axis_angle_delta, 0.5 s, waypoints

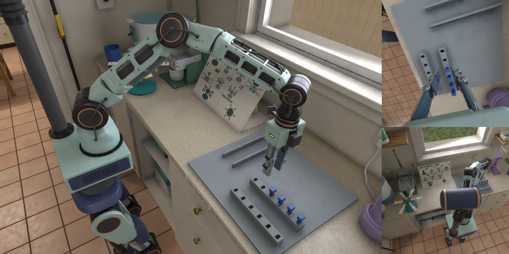R 467 -396 160, -1 1 -100, 100 0 -1, 36. Base. Camera -50 -762 793, 39 67 -63, 86 -51 0

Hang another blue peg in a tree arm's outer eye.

position: 0.2 -2.2 -4.6; rotation: -0.53 -0.66 0.54 0.7
base: 0.0 0.0 0.0
